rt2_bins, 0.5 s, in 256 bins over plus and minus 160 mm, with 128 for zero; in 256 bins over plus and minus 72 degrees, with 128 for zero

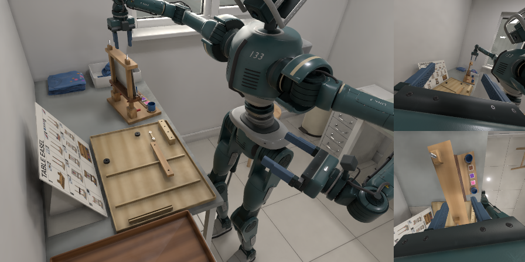R 359 -565 363, 0 0 -100, -99 -11 0, 53. L 301 380 443, 34 -93 14, -94 -35 0, 110. Base. Camera 749 706 876, -43 -66 -61, -86 51 6

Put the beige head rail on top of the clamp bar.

0 116 200 136 129 128 125 154 128 128 128 128 128 128 0 128 128 128
